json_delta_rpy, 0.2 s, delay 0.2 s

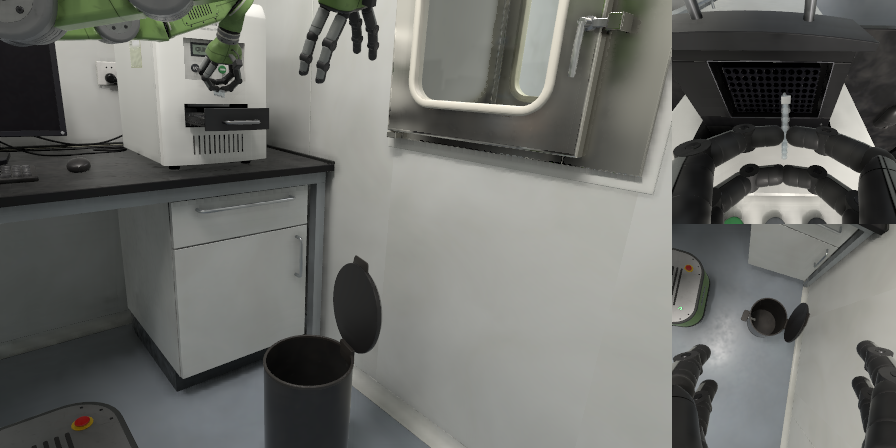R 564 -291 1108, 22 37 -90, 94 17 30, 126, tips 18 -74 147, 18 74 147, -18 74 147, -18 -74 147. L 617 324 1038, 0 50 -87, -100 2 0, 1, tips 18 9 130, 18 -8 130, -18 -6 130, -18 6 129. Camera 23 -946 1071, 61 73 -30, 77 -63 4

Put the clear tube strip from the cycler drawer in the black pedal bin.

{"left": {"position": {"x": 0.1, "y": -43.6, "z": 4.5}, "rotation": {"roll": 0.1, "pitch": -0.6, "yaw": -8.2}, "grip": 0.00}}
